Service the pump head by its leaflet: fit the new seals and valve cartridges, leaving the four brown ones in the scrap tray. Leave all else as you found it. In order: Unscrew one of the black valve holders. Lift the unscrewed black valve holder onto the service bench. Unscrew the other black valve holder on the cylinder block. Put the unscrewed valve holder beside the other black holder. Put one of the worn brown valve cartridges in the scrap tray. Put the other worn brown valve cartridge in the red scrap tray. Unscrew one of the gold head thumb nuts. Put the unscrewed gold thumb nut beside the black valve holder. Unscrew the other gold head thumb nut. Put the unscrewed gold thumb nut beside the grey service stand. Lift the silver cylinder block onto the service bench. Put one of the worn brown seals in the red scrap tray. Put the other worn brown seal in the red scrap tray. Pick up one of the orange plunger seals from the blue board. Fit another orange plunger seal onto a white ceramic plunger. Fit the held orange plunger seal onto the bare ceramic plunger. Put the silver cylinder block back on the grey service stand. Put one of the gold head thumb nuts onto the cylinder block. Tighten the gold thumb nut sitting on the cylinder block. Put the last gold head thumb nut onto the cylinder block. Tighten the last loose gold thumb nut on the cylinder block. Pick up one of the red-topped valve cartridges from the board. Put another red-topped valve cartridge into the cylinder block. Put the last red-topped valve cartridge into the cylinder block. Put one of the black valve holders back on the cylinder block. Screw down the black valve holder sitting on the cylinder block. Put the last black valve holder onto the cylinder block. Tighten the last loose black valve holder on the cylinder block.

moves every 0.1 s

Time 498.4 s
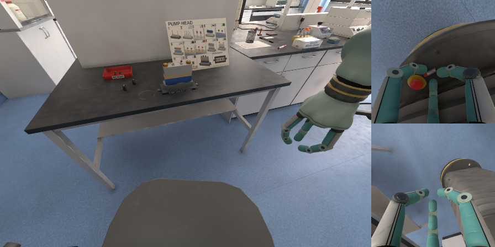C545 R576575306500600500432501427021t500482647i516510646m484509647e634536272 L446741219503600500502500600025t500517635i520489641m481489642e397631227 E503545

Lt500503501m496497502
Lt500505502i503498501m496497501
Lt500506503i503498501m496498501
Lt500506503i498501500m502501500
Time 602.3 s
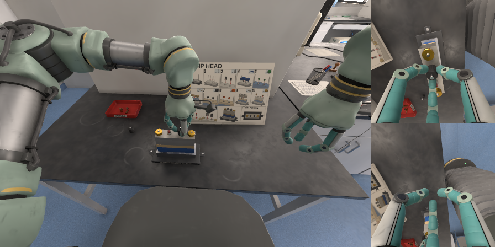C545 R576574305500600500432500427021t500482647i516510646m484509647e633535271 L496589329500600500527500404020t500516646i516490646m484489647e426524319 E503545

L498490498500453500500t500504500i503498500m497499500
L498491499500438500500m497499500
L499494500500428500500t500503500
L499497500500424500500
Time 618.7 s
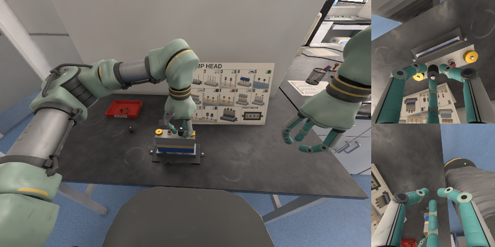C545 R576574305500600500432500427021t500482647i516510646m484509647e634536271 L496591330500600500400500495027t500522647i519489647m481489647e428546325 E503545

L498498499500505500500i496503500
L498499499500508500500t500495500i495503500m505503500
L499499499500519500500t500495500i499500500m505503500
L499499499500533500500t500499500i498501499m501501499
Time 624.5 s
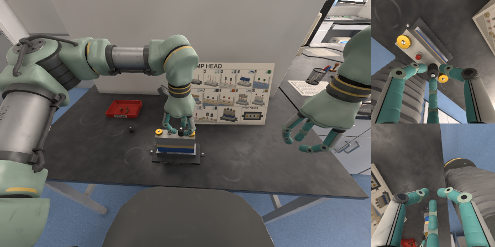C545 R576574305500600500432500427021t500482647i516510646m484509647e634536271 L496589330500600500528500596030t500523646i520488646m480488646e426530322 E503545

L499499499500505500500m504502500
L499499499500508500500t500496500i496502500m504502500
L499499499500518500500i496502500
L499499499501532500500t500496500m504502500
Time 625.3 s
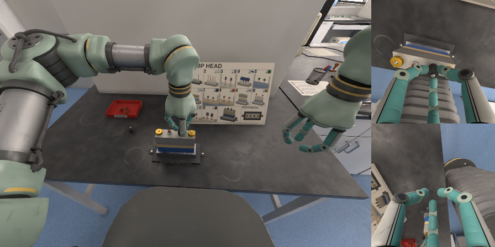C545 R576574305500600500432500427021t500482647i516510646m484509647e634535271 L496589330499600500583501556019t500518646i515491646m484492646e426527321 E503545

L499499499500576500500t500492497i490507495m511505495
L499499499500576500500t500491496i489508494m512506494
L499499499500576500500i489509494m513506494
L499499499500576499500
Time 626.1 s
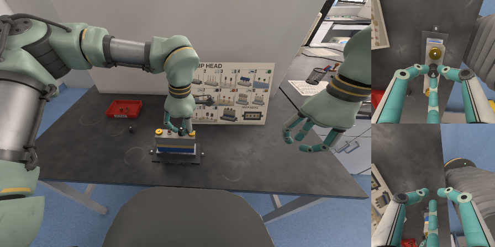C545 R576574305500600500432500427021t500482647i516510646m484509647e634535271 L496589330500600501546500411019t500518646i515491646m485492646e427521319 E503545

L499499499500576500500
L499499499500572500500
L499498499500552500500
L499499499500530500500
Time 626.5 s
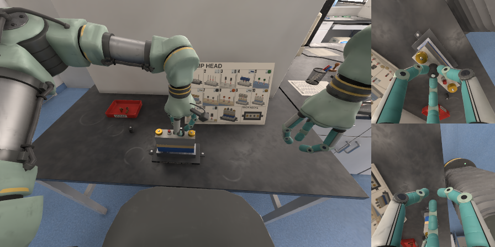C545 R576574305500600500432500427021t500482647i516510646m484509647e634535271 L496589330500600500470500405019t500518646i515491646m485492646e427519318 E503545

Lt500492496i491508494m510504495
Lt500493498i493507496m508502497
hold
Lt500493497
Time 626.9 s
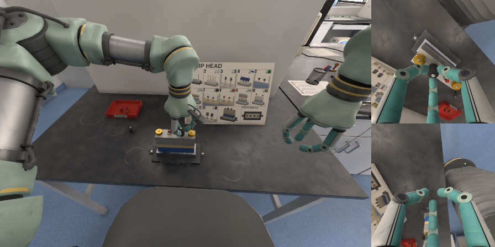C545 R576574305500600500432500427021t500482647i516510646m484509647e634535271 L496589330500600500460500408019t500518646i515492646m485491646e427519318 E503545

L499499499500499500500t500496498i496503498m504502498
L499499499500497500500t500500499i499500500m500501500
L499497499500490500500t500502500i501499500m499500500
L499495499500479500500t500503500i502499500m498499500
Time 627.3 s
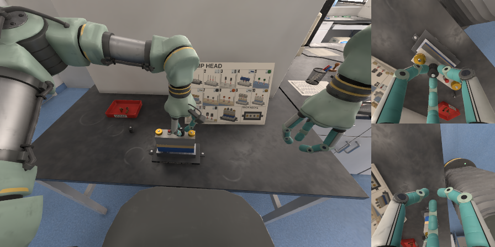C545 R576574305500600500432500427021t500482647i516510646m484509647e634535271 L496589330500600500463500407021t500519646i516491647m484491646e427519318 E503545

L499493499500463500500t500503500i503498500m497499500
L499492498500446500500
L499493498500433500500t500501500i502499500m498499500
L499495498500426500500t500501500m498498500
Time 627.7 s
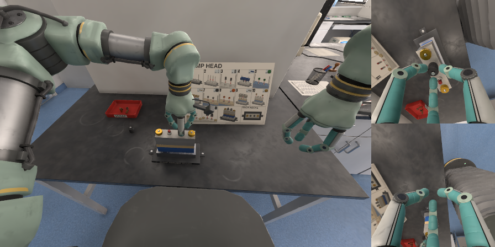C545 R576574305500600500432500427021t500482647i516510646m484509647e634535271 L496587330500600500513500401027t500522646i519489647m481490646e427519318 E503545

L499498499500423500500i501499500
L499499499500422500500e499511504
L499500499501422500500
L498499499501422500500t500501500
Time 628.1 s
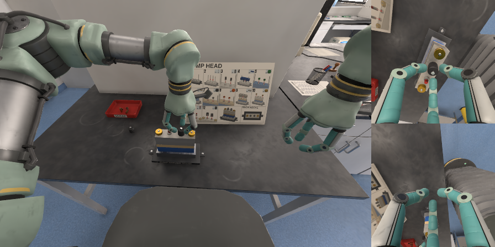C545 R576574305500600500432500427021t500482647i516510646m484509647e634535271 L496587330500600500584500445030t500523646i520488647m480488646e427521319 E503545

L498499498500422500500
L499499498500422500500
L499501499500422500500
L499504499500422500500
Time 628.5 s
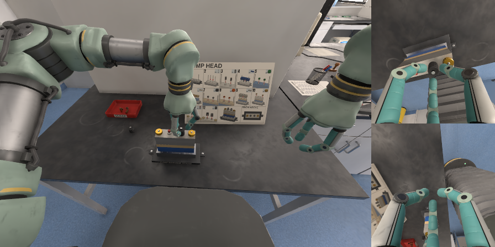C545 R576574305500600500432500427021t500482647i516510646m484509647e634535271 L496587329500600500596500528031t500524646i520488647m480488646e426524320 E503545

L499507499500422500500
L499510499500422500500
L499508499501435500500e501519506
L500505499500458500500
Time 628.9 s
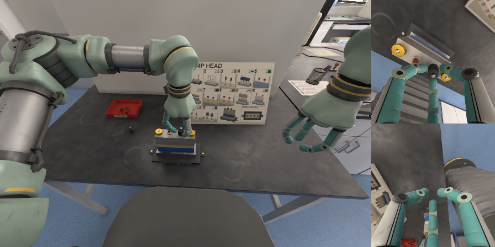C545 R576574305500600500432500427021t500482647i516510646m484509647e634535271 L496590330500600500543500590031t500524646i520488647m480488646e426529321 E503545

L499502499500480500500
hold
L499499499
hold
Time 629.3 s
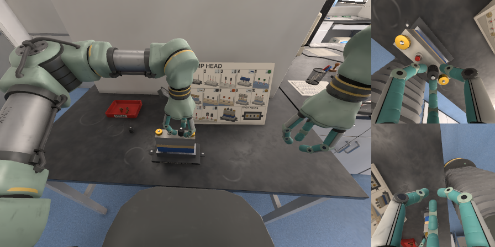C545 R576574305500600500432500427021t500482647i516510646m484509647e634535271 L496590330500600500526500596031t500524646i520488647m480488646e426531322 E503545

Lt500497500i497502500m503502500
L499499499500502500500t500496500i496503500m504502500
L499499499500504500500m504502500
L499499499500506500500t500496500i496503500m504502500
L499499498500508500500t500496500i495502500m504502500
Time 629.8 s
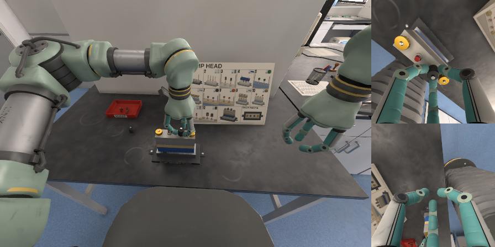C545 R576574305500600500432500427021t500482647i516510646m484509647e634535271 L496590330500600500530501595022t500519646i516491647m484490646e426531322 E503545

L499498498500518500500t500496500i499500500m504502500
L499498499500532500500t500499499i496502498m503502498
L499498499500549500500t500494497i491506495m509505495
L499499499500562500500t500492496i489507494m511505494
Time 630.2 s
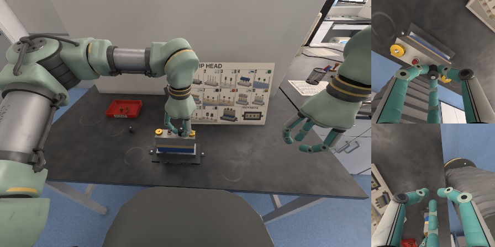C545 R576574305500600500432500427021t500482647i516510646m484509647e634535271 L496590329499600500556501583019t500518646i515491647m484492646e426529321 E503545

L499498499500570499500
L499498499500574499500i491508495m511502495
L499498499500575499500i492510494m512500495
L499498499500576499500i493513494m514498495
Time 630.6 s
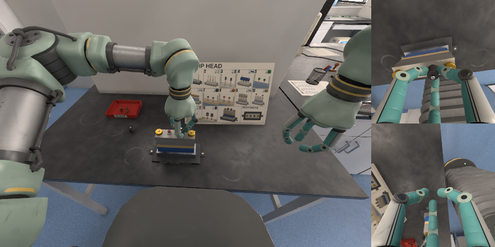C545 R576574305500600500432500427021t500482647i516510646m484509647e634535271 L496590329500600500598500518018t500517646i511487646m483496646e427526320 E503545

L499498499500576500500t500492496i493516493m517498494
L499498499501577500500t500490495i494519493m516500493
L500498500501577499500t500489495i494521493
L501497501500577499500i495523492m514498494
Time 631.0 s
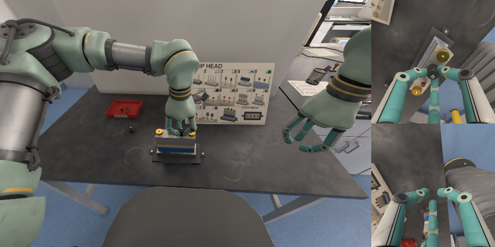C545 R576574305501600500432501427021t500482647i516510646m484509647e634535271 L496591329500600500579500439017t500517646i509485645m486497645e427523320 E503545

L501498500500577499500m515496495
L501498500500577500500t499489495m517494495
L502498499500577499500
L503497498500573500500t499488494i498522493m512497495
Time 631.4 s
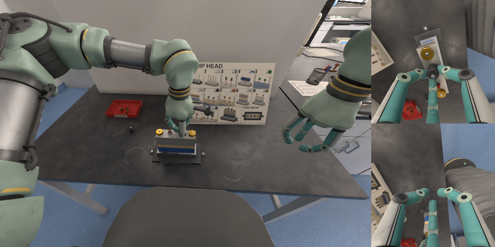C545 R576574305501600500432501427021t500482647i516510646m484509647e634535271 L496591330500600500507500400015t500519646i504486644m491491645e428520318 E503545

L502497497500553500500t499488495i502521495m508503496
L503497496500531499500t499485493i504520496m508509494
hold
Lt499487493i506519497
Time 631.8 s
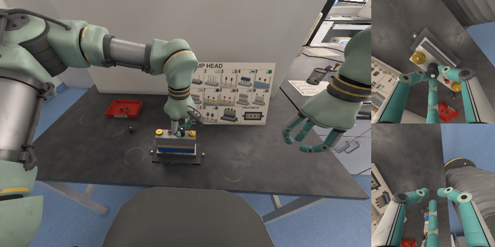C545 R576574305501600500432500427021t500482647i516510646m484509647e634535270 L496591330500600500463500407012t500518646i501487643m490495644e428519317 E503545

L503497494500502500500t499488495m508503496
Lt499488494
Lt499494498i504509500m504502498
Lt500499500i500501500m500501500
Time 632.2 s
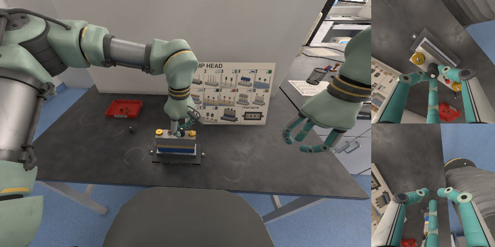C545 R576574305501600500432501427021t500482647i516510646m484509647e634535270 L496591330500600500461500408014t500518646i500486642m489494644e428519317 E503545

Lt500502500i502500500m499499500
L502497495t500503499i504500500m498499499
Lt500504500i506500501m498499499
Lt500506500i512497502m496497500
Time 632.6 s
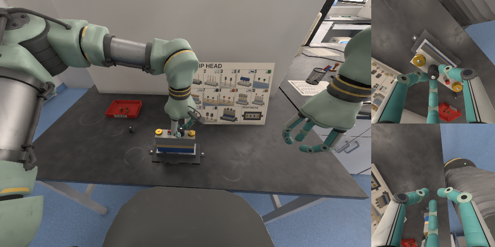C545 R576574305500600500432500427021t500482647i516510646m484509647e634535271 L496590330500600500461500408023t500522646i502482642m484492645e427519318 E503545

Lt500503500i518501503m495496500
Lt500502500i520501503m494495500
Li513505503m496497501
Li505504501
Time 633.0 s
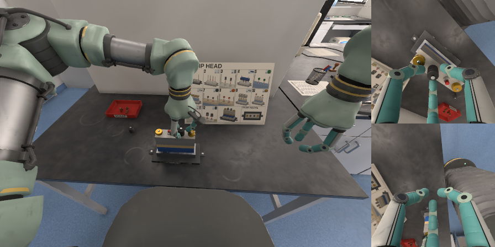C545 R576574305500600500432500427021t500482647i516510646m484509647e634535271 L496590329500600500461500408034t500525646i520485645m478487646e428519318 E503545

Li503503502m500500501
Li503503501
hold
Li504502501
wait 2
L499500499500498500500t500499500i499502500m503502499
L499499499500495500500t500495498i494504498m508504497
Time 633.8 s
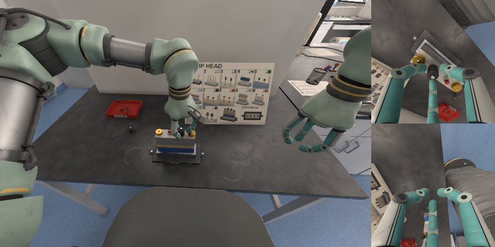C545 R576574305500600500432500427021t500482647i516510646m484509647e634535271 L496590329500600500461500408033t500525646i520488646m479488646e427519318 E503545

L499497499500486500500t500490496i488507495m513507494
L500494500501475500500t500501501i502499501m498499501
L499492500501460500500t500504502i505497502
L499491499501446500500t500506503i506496502m493497503
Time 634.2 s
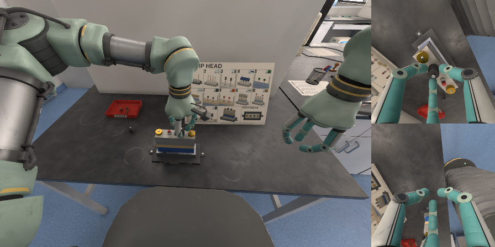C545 R576574305500600500432500427021t500482647i516510646m484509647e634535271 L496589330500600500491500400029t500523646i520489646m481489646e427519318 E503545

L499494499500437500500t500502501i503498501m496498501
L499496499500433500500m499499500
L499498499500432500500
L499499499500432500500
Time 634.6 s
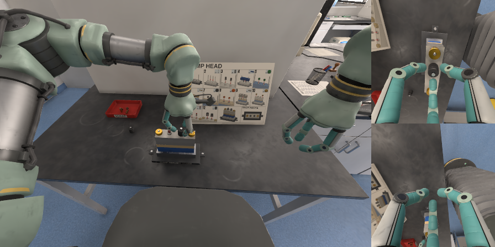C545 R576574305500600500432500427021t500482647i516510646m484509647e634535271 L496588330500600500560500420033t500525647i522488647m479487646e427520318 E503545

L499499499500432500500
L499500499500432500500
L499501499501431500500e499514505
L499503499500431500500
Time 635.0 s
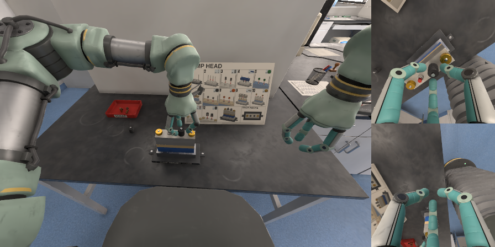C545 R576574305500600500432500427021t500482647i516510646m484509647e634535271 L496588330500600500599501484033t500525647i522488647m479487646e427522319 E503545

L499505499500431500500
L499505499500435500500
L499504498501453500500
L498502498501473500500
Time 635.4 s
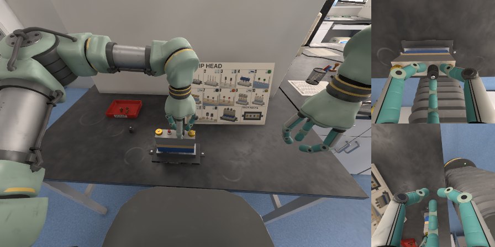C545 R576574305500600500432500427021t500482647i516510646m484509647e634535271 L496590330500600500588500547033t500524647i522488647m479487646e427527321 E503545

hold
L499499499
hold
hold
L499499499500502500500t500495500i495502500m504503500
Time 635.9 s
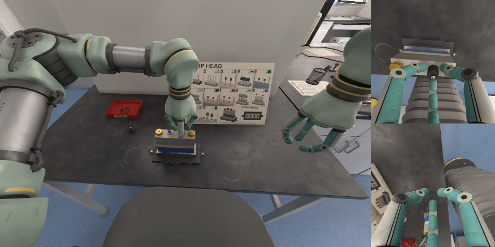C545 R576574305500600500432500427021t500482647i516510646m484509647e634535271 L496590330500600500586500552033t500524647i521488647m479487646e426527321 E503545

L499499499500504500500
L499499499500506500500t500494500i495502500
L499499499500508500500t500494500i495503500m504502500
L499499498500519500500t500495500i496503500m504502500
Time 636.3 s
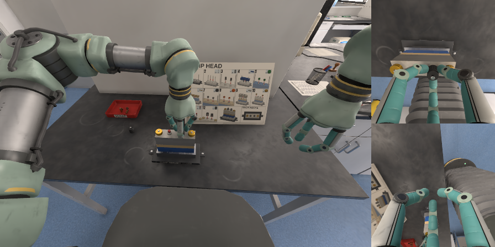C545 R576574305500600500432500427021t500482647i516510646m484509647e634535271 L496590330499600500589500545021t500518647i516490647m483490647e426527321 E503545

L499499498500531500500t500500499i495503500m504502500
L498499498500541500500t500496498i497502498m503502498
L499499499500545500500t500492496i491506495m509504496
L499499499500546500500t500487495i487510492m514505493
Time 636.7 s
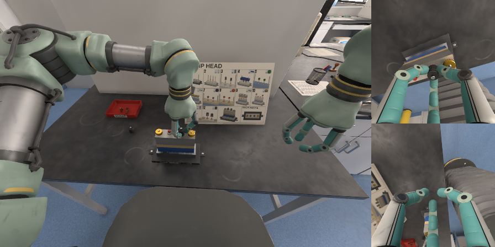C545 R576574305500600500432500427021t500482647i516510646m484509647e634535271 L496591330499600501600501504018t500517647i513489647m484493646e427525320 E503545

L499498499500547500500t500490496i491509494m511503495
L499498498500547500500t500490496i492512494m512503495
L499498497500545500500t500489495i493515493m515502493
L498498497500533500500t500488494i493517492m518501492
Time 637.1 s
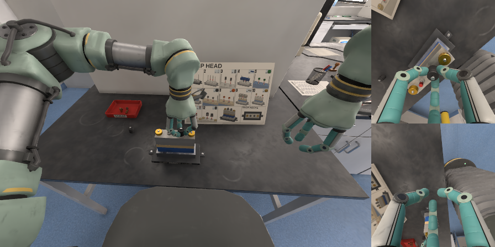C545 R576574305500600500432500427021t500482647i516510646m484509647e633535271 L496591329500600501589501455017t500516646i512488646m483496646e427523319 E503545

Lt500487494i491517492m518500492
Lt500488494i491519491m517498493
Lm517496493
Li492520491
Li492521491m518495493
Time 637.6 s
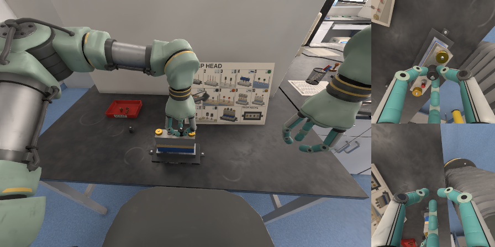C545 R576574305500600500432500427021t500482647i516510646m484509647e634535271 L496591329500600501584501446017t500516646i512488646m484497645e427523319 E503545

L499498500500506500500
L499498500500514500500m518494493
L499498500500522500500
L499497500500526500500
